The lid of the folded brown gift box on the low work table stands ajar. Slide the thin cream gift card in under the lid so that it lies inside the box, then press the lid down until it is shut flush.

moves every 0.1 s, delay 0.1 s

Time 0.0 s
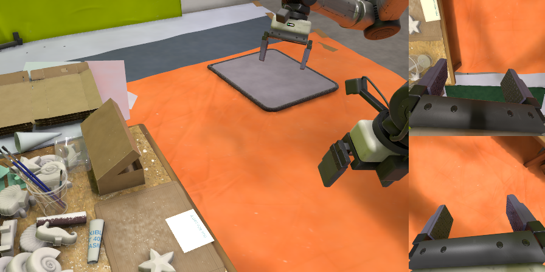C536 R550618484479588457405492531094e628607537 L559611370477593528596518519094e630598309

hold
B500500506
B500500521
B500500539
B500500552
B500500556
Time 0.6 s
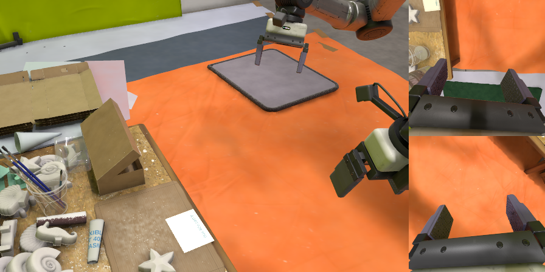C536 R544618473483588455403492521094e617607534 L565611361474593526594518529094e641598307

B500500551
B500500537
B500500517
hold
hold
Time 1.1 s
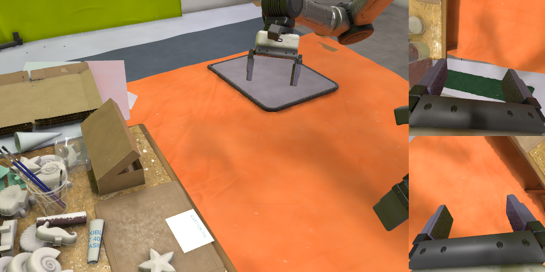C536 R540618461488588454401492510094e605607529 L573611351471593523590518539094e655598307

hold
hold
hold
R492506488498498499490
R483513475497495499500
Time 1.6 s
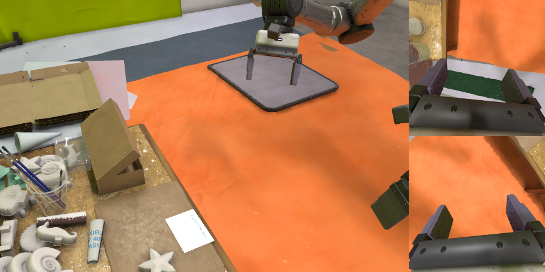C536 R539619459489587452401493509094e604608528 L573611351472593523590518539094e654598307

R475517465495493499500
R472519460494492498500
R472520458494492498500
R473520458494492498500
R473520458494492498500
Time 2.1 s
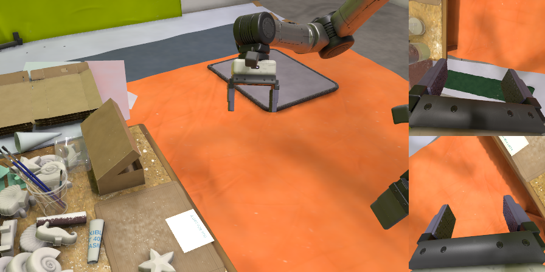C536 R525630438500582443400497496084e585614515 L573611351472593523590518539094e654598307

R473520459494492498500
R472521458494492498500
R472521458494492498500
R473520458493492498500
R473520458493492498500
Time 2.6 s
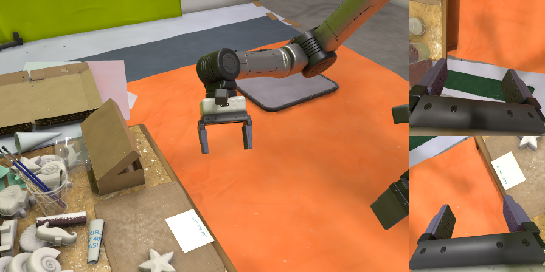C536 R511640418511576436402499482084e572617499 L573611351472593523590518539094e654598307

R473521458494492498500
R473520460494492499500
R478516467495494499500
R484511476497496499500
R492507488
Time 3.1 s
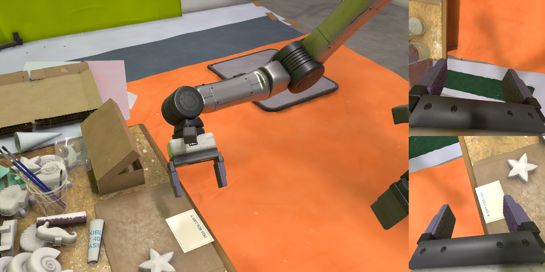C536 R498649398523569431405500469084e558615475 L573611351472593523590518539094e654598307

R499503497499499500500
R501501501
hold
R499501499500500500503
R498507494500497500500
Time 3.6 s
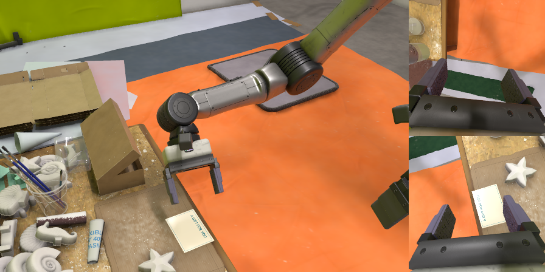C536 R497651397524568431405500467084e556614471 L573611351472593523590518539094e654598307

R497514488500493500500
R496520484500491500500
R496522483500491500497
R497519489500494500500
R498514495501497501500
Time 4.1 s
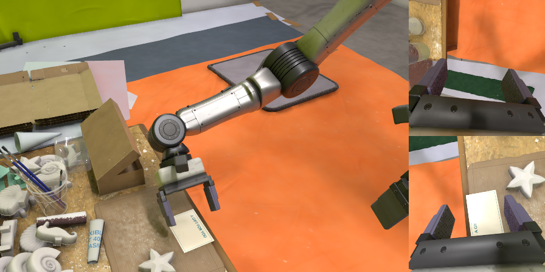C536 R495660389534567434411500455087e549609458 L573611351472593523590518539094e654598307

R499512500
R499511500
R500509500
R499506499
R499506499
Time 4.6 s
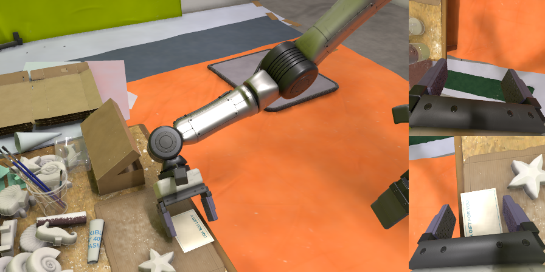C536 R495666389534568435411500454083e548607455 L573611351472593523590518539094e654598307

R500505500
hold
hold
hold
hold
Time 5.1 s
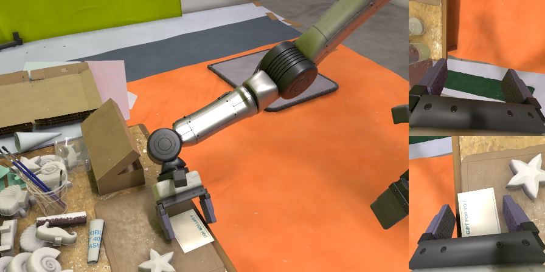C536 R494666389533568435411499454083e548607454 L573611351472593523590518539094e654598307

R502502501
R502501501501500499483
hold
R501502501500500499500
R501502501
hold
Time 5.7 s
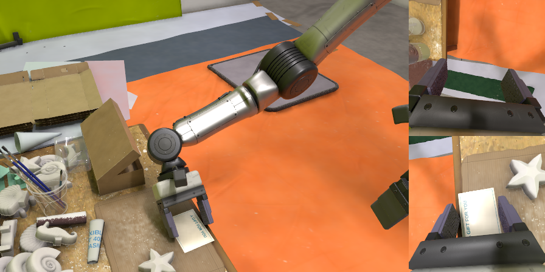C536 R494666389533568434411499454068e548607454 L573611351472593523590518539094e654598307

hold
R503501501501501499500
R509497503501504499500
R515494505500506499500
R515498506500507499500
R511504504500506500500
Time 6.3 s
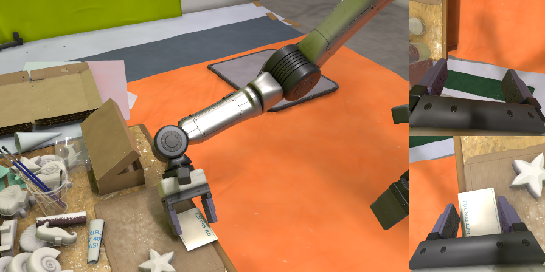C536 R497665390530568433409500458068e552612459 L573611351472593523590518539094e654598307

R505504501500504500500
hold
hold
hold
hold
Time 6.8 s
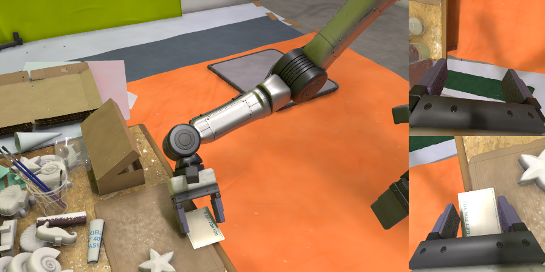C536 R500666391526568432407500464068e556615463 L573611351472593523590518539094e654598307

hold
R500500500500500500511
hold
hold
hold
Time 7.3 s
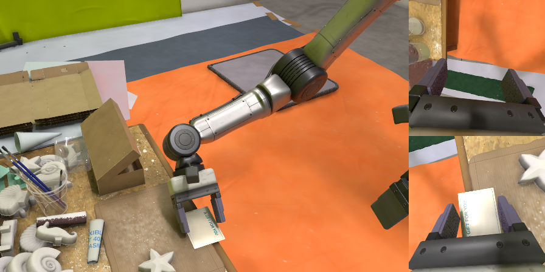C536 R500666391526568432407500464068e556615463 L573611351472593523590518539094e654598307

hold
hold
R500497501500500502500
R501490503500502507500
R503487506500504512500
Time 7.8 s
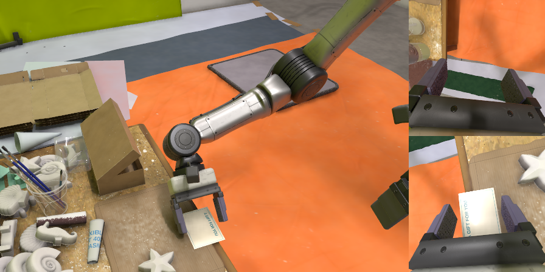C536 R500665391525569432407498464079e558616465 L573611351472593523590518539094e654598307

R507491510500506515500
R510496511500506516460
R510499511500506517460
R509500510500506518460
R508500509500506518500
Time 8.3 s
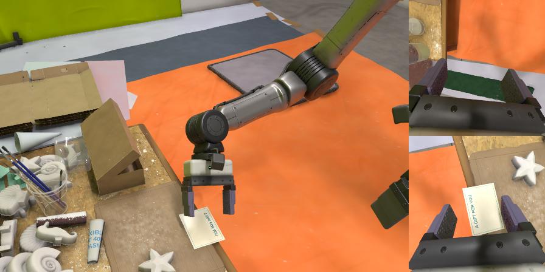C536 R504661396496572431408471474073e572623479 L573611351472593523590518539094e654598307

R508501509500506518460
R508502508499507517465
R507503506499507517500
R505504504500506518500
R503504502500506518500
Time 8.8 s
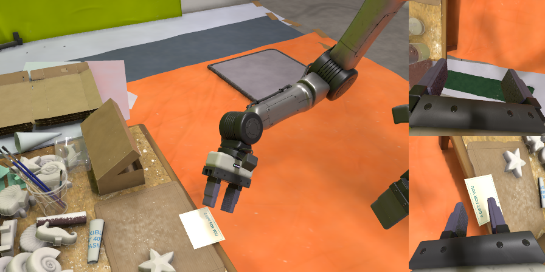C536 R508662400468567432418445484033e584626484 L573611351472593523590518539094e654598307

R502505501500507518500
R502505501500507517500
R503506500501506517500
R502506499501506518500
R501506497500507518500
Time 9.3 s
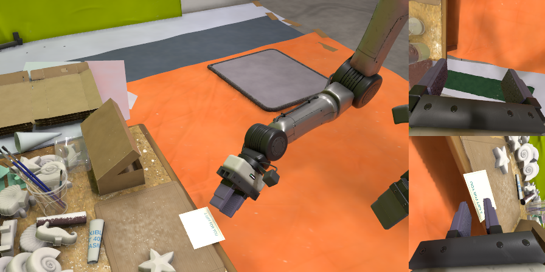C536 R509665401439550439442419492025e603631478 L573611351472593523590518539094e654598307

R500506497500507518500
R500506497500507518500
R500506497500506517500
R499506497500506517500
R497505497500507517500
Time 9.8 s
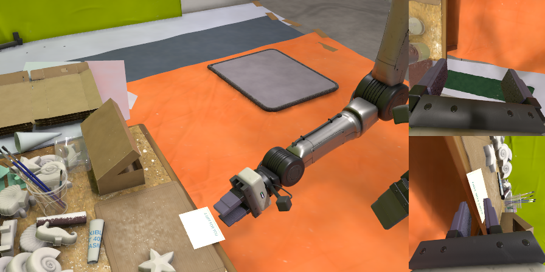C536 R509668399419526447470404497025e613632465 L573611351472593523590518539094e654598307

R493504495500506517500
R490503493500505515500
R487501494500504512500
R488500495500503508500
R493500498500502503500
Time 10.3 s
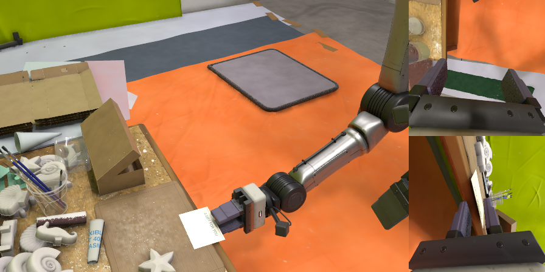C536 R505670396411503455497400499025e609631453 L573611351472593523590518539094e654598307

hold
hold
R501500500500500500500
R500500500500500500475
hold
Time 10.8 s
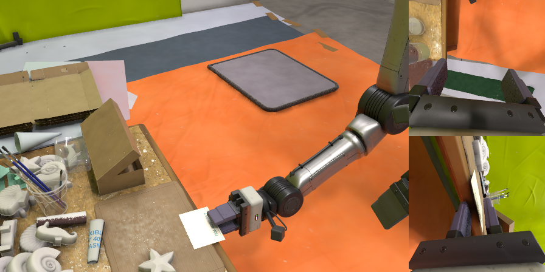C536 R504670396410502456498400499025e608631452 L573611351472593523590518539094e654598307

hold
R500500500
hold
hold
R499498503
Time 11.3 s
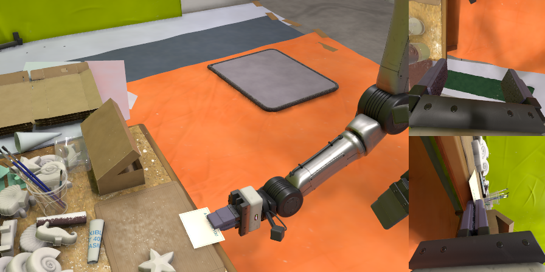C536 R504669396410502456498400499000e608631452 L573611351472593523590518539094e654598307

R497488509501500498500
R492479519502500495500
R485477530503500492500
R479477538504499491500
R477477540504499491500
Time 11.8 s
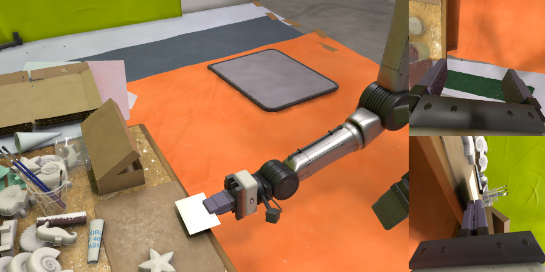C536 R500662403410509457492400497000e610632459 L573611351472593523590518539094e654598307

R477478540504500491500
R477480540504500491500
R478483540503499491500e475492546
R478485542503499491500e472489548
R477487544504500491500e471485547
